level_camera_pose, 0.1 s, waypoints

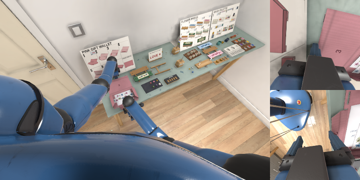R -36 825 247, 1 100 -2, -38 3 92, 92. L -180 831 600, -1 100 3, 38 3 -92, 0. Base. Head 13 61. Camera 844, 0 87 49, 100 0 0
R491706312501600498462503592092 L455708400499600503538503408000 B500500500 E500500

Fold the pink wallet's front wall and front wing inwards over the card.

R490703314501600499462502593094 L455708399499600501537502407000 E495498
